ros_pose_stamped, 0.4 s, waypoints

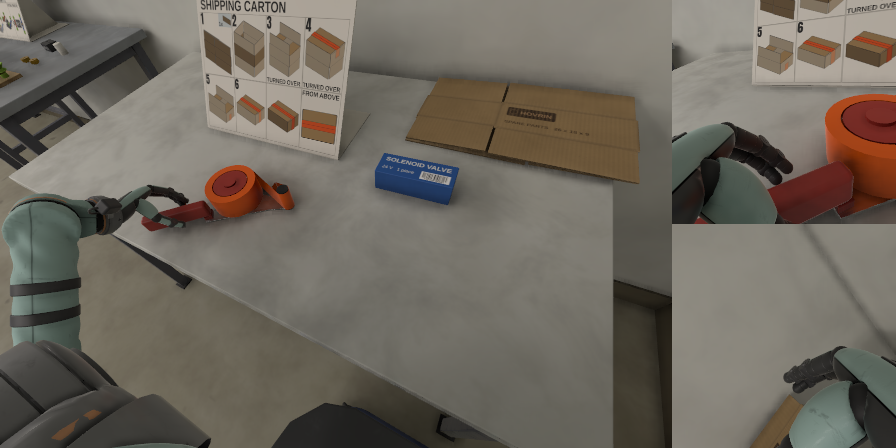R 529 -234 386, 70 70 -12, 65 -70 -29, 81, tips 13 -10 103, 18 89 104, 3 90 105. L 352 541 40, 39 -43 -82, -74 -67 0, 48, tips 12 -9 105, 18 -69 106, 3 -69 105. Base. Head 29 40. Camera 206 41 453, 47 37 -80, 46 -88 -13
right_pose: {position: {x: 0.5290, y: -0.2335, z: 0.3863}, orientation: {x: -0.725, y: -0.180, z: -0.569, w: 0.344}}
right_gripper: {position: 0.0806}
right_thumb: {thumb_x: 0.0126, thumb_y: -0.0103, thumb_z: 0.1033}
right_index: {index_x: 0.0178, index_y: 0.0890, index_z: 0.1043}
right_middle: {middle_x: 0.0034, middle_y: 0.0896, middle_z: 0.1053}
left_pose: {position: {x: 0.3524, y: 0.5414, z: 0.0397}, orientation: {x: 0.871, y: -0.387, z: 0.276, w: 0.123}}
left_gripper: {position: 0.0481}
left_thumb: {thumb_x: 0.0125, thumb_y: -0.0087, thumb_z: 0.1049}
left_index: {index_x: 0.0176, index_y: -0.0694, index_z: 0.1057}
left_middle: {middle_x: 0.0032, middle_y: -0.0694, middle_z: 0.1054}
base: {forward: 0.0000, left: 0.0000, turn_left: 0.000}
head: {pan: 0.500, tilt: 0.701}

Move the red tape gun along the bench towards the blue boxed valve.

right_pose: {position: {x: 0.5289, y: -0.2334, z: 0.3862}, orientation: {x: -0.725, y: -0.180, z: -0.569, w: 0.344}}
left_pose: {position: {x: 0.3537, y: 0.5400, z: 0.0332}, orientation: {x: 0.871, y: -0.387, z: 0.276, w: 0.123}}
left_gripper: {position: 0.0414}
left_thumb: {thumb_x: 0.0125, thumb_y: -0.0127, thumb_z: 0.1049}
left_index: {index_x: 0.0176, index_y: -0.0654, index_z: 0.1057}
left_middle: {middle_x: 0.0032, middle_y: -0.0644, middle_z: 0.1054}
base: {forward: 0.0000, left: -0.0001, turn_left: 0.000}
